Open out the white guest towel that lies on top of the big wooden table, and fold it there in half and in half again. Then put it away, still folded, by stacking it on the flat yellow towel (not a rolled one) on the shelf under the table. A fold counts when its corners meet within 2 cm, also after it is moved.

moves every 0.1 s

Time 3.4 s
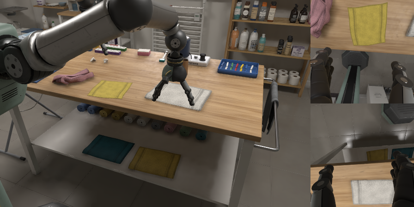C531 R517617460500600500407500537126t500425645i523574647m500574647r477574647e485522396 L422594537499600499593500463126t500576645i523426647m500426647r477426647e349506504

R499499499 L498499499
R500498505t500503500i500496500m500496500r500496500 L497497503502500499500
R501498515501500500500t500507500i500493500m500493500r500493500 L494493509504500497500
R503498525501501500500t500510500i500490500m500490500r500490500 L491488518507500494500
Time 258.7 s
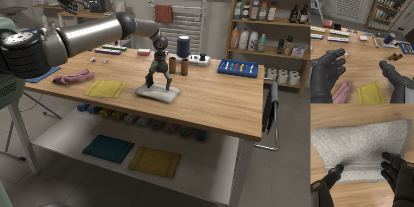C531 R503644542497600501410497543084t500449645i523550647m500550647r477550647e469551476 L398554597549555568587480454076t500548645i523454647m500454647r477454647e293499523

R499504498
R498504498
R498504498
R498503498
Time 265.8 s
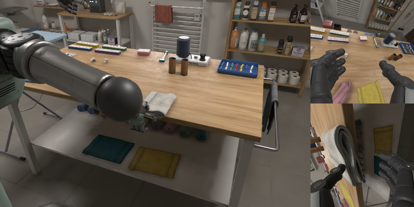C531 R487654479527566570476575438075t500453645i523545646m500546646r477545647e480564364 L398554597549555568587480454076t500548645i523454647m500454647r477454647e293499523

R499499501
R499499502
hold
hold
R499499500
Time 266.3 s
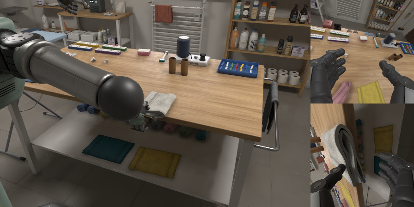C531 R487654480527566570476575438075t500453645i523545646m500546646r477545647e480564365 L398554597549555568587480454076t500548645i523454647m500454647r477454647e293499523

hold
Ri500499500m500499500r500499500
R501498504502500499500t500504500i500495500m500495500r500495500
R503498509505500497500e511495516
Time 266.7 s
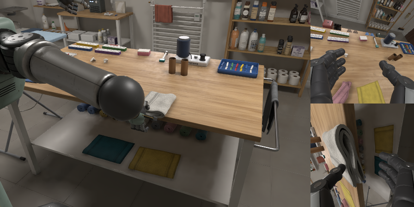C531 R487654481527565571476576439073t500454645i523544646m500544646r477544647e481564366 L398554597549555568587480454076t500548645i523454647m500454647r477454647e293499523

R505498514507500497500t500504500i500495500m500495500r500495500e516493525
R507499518508500497500t500505500i500495500m500495500r500495500e517496530
R506499517507500497500i500495500m500495500r500495500e514499527
R504499513505500498500t500505500i500495500m500495500r500495500
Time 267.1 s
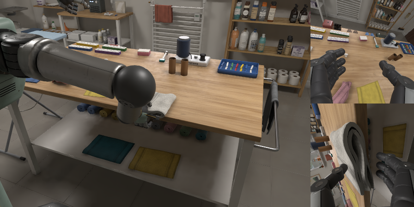C531 R490653488529556577480583448062t500458645i523538646m500538646r477538647e487562377 L398554597548555568587480454076t500548645i523454647m500454647r477454647e293499523

R502498508501501499500t500505500i500495500m500495500r500495500
R500497504498501500500t500505500i500495500m500495500r500495500
R499497502497500501500t500505500i500495500m500495500r500495500
R500497501496500502500t500505500i500495500m500495500r500495500
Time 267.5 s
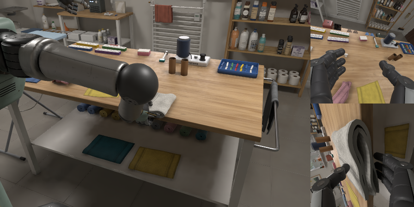C531 R491653491530557576479582447052t500463645i523533646m500533646r477533647e488562379 L398554597549555568587480454076t500548645i523454647m500454647r477454647e293499523

R500496501494500503500t500505500i500495500m500495500r500495500e501496498
R499496501493500503500t500505500i500495500m500495500r500495500
R498497500492500503500t500505500i500495500m500495500r500495500
R499495500492500503500t500505500i500495500m500495500r500495500
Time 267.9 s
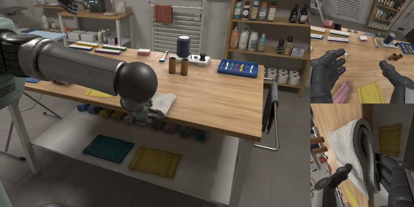C531 R491652491527566570476575439041t500468645i523527646m500527646r477527647e488561378 L398554597549555568587480454076t500548645i523454647m500454647r477454647e293499523

R500495500491500503500t500505500i500495500m500495500r500495500
R500495500490500504500t500506500i500495500m500495500r500495500
R499494500489500504500t500506500i500495500m500495500r500495500
R499495500489500504500t500506500i500495500m500495500r500495500
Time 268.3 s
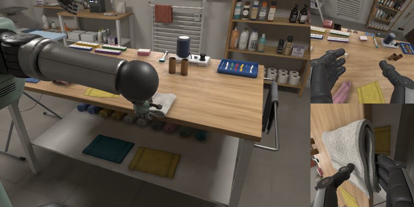C531 R491650491523577560472564429030t500474645i523521646m500522647r477521647e489560380 L398554597549555568587480454076t500548645i523454647m500454647r477454647e293499523

R500495501489499504500t500506500i500495500m500495500r500495500
R500495500490500503500t500506500i500495500m500495500r500495500
R499496499493500502500t500506499i500495500m500495500r500495500
R499498499t500507499i500495500m500495500r500495500
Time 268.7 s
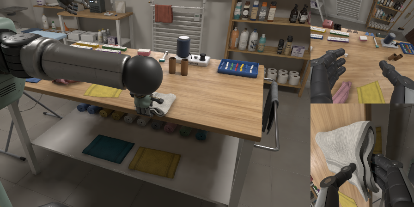C531 R492649491519585549469553421021t500478646i523517647m500517647r477516647e491559386 L398554597549555568587480454076t500548645i523454647m500454647r477454647e293499523

Rt500507499i500495500m500495500r500494500
Rt500502499i500494500m500494500r500494500
Ri500494499m500494499r500494499
Ri500493499m500493499r500494499
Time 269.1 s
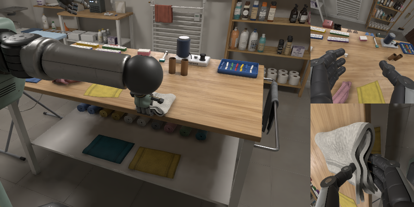C531 R492649491519585549469552421017t500477646i523512647m500512647r477511647e491559387 L398554597549555568587480454076t500548645i523454647m500454647r477454647e293499523

Ri500493499m500493499r500494499
Rt500503499r500495500
Rt500503499i500494500m500494500r500495500
Ri500494500m500494500r500494500
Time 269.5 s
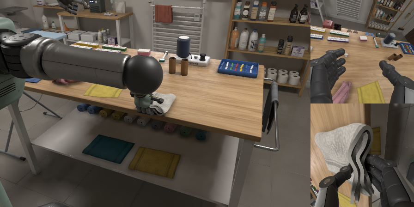C531 R491649491519585549469552421015t500475646i523507647m500508647r477506647e491559387 L398554597549555568587480454076t500548645i523454647m500454647r477454647e293499523

Rt500503499i500494500m500493500r500494500
Rt500504499i500498499m500497499r500498499
Rt500510498i500496498m500496498r500497498
Rt500515496i500495497m500494497r500495497
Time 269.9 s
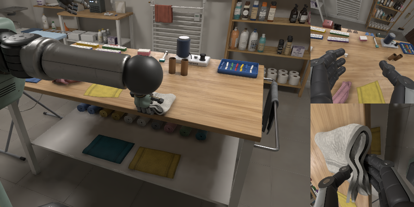C531 R491649491519585549469552421014t500474646i523505647m500506648r477504647e491559386 L398554597549555568587480454076t500548645i523454647m500454647r477454647e293499523

Rt500517495i500493497m500492496r500493497
hold
hold
Rm500493497
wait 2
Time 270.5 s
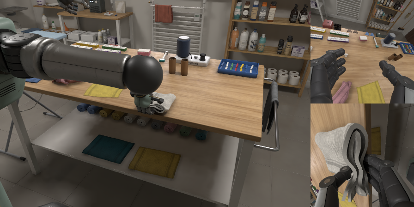C531 R492649491519585549469552421012t500475646i523504647m500505647r477502647e491559387 L398554597549555568587480454076t500548645i523454647m500454647r477454647e293499523

R499489495504500499500
R500479490508500497500
R500473486510500496500
R500470484511500496500
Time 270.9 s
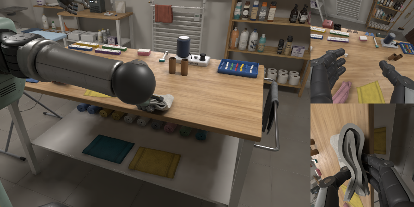C531 R492640487522578558472563427011t500476646i523503646m500504647r477501646e487559375 L398554597549555568587480454076t500548645i523454647m500454647r477454647e293499523

R501470482510500496500
R502471481509500496500e473504460
R503472478507500497500e470507462
R505472474505500498500
